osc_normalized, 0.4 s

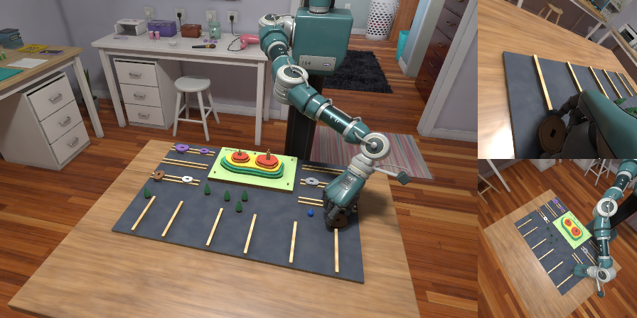R 658 122 23, 0 0 -100, 72 -70 0, 39, tips 15 10 125, 15 86 125, 6 43 73, -9 40 65, -21 39 58. Camera 1281 -30 667, -78 -17 -60, -21 98 0

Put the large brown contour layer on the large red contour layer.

[0.001, 0.003, 0.000, 0.000, 0.000, 0.000, 0.53, -0.001, 0.014, 0.000, 0.001, -0.009, 0.000, 0.000, 0.000, -0.023, -0.006, 0.006, -0.019, -0.001, 0.007, -0.013]
